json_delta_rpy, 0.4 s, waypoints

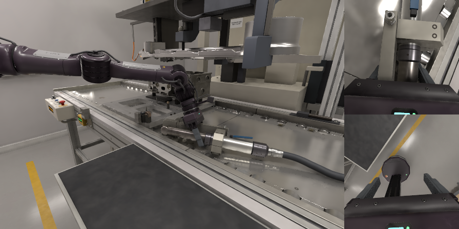R 341 -132 344, 0 0 -100, 0 -100 0, 110. L 737 335 26, 35 -29 -89, -36 -92 16, 69. Camera 631 -294 357, -2 94 -33, 100 2 -1

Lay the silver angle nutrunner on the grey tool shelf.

{"right": {"position": {"x": 0.3, "y": 0.7, "z": 0.0}}, "left": {"position": {"x": 3.7, "y": 0.7, "z": 13.0}, "rotation": {"roll": 1.0, "pitch": -0.2, "yaw": 0.1}, "grip": 0.54}}
